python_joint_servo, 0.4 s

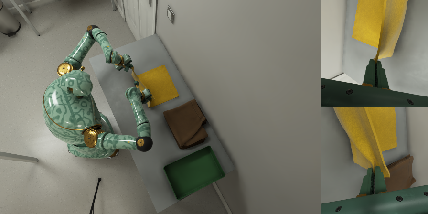R joints 136 38 -97 122 -128 102 -37, 539 -130 961, 50 0 -86, 86 0 50, 5. L joints 121 37 -74 124 126 -127 38, 522 130 992, 51 -1 -86, -86 0 -51, 3. Torso joints 151. Base. Camera 312 -571 2224, 20 26 -94, 89 -45 6
right.servo_j([2.366, 0.664, -1.688, 2.137, -2.240, 1.774, -0.637])
right.gripper.move(0.005)
left.servo_j([2.116, 0.652, -1.289, 2.157, 2.194, -2.212, 0.665])
left.gripper.move(0.003)
torso.move(0.151)
base.move(0.000, 0.000, 0.000)

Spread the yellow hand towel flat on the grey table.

right.servo_j([2.311, 0.675, -1.687, 2.196, -2.189, 1.786, -0.601])
right.gripper.move(0.004)
left.servo_j([2.090, 0.673, -1.318, 2.244, 2.270, -2.195, 0.742])
left.gripper.move(0.001)
